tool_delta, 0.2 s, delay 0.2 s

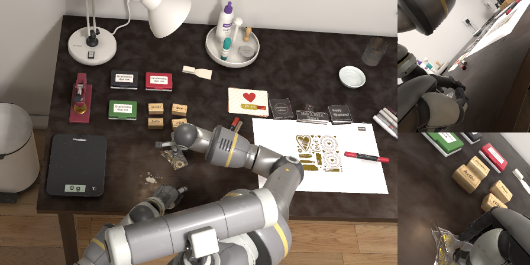R 119 1587 995, 1 98 -21, -7 21 98, 0, tips 12 36 103, 18 46 105, 3 46 105, -11 44 102, -23 45 92. L 119 1586 823, 21 93 31, -51 38 -78, 0, tips 27 -65 80, 25 -92 102, 5 -33 54, -8 -32 50, -18 -32 46. Camera 2360, 10 82 56, 99 -12 0

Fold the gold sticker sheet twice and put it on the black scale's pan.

R500504503470500500512t500492501i500505501m500504501r500506500l500506500 L500500500t500500500i500500500m499500500r500500500l500501501
